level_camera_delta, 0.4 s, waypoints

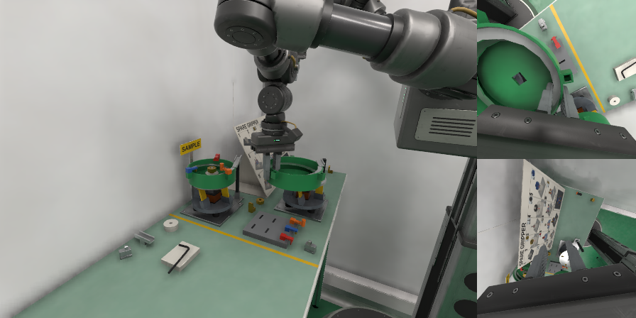R 213 -1 1061, 0 100 0, 100 0 -1, 36. L 95 261 636, 0 100 0, -96 0 -29, 15. Base. Camera 442, 0 32 95, 100 -1 0

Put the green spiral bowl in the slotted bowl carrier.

R501500501500500500500 L577486623500500499485 B500500500
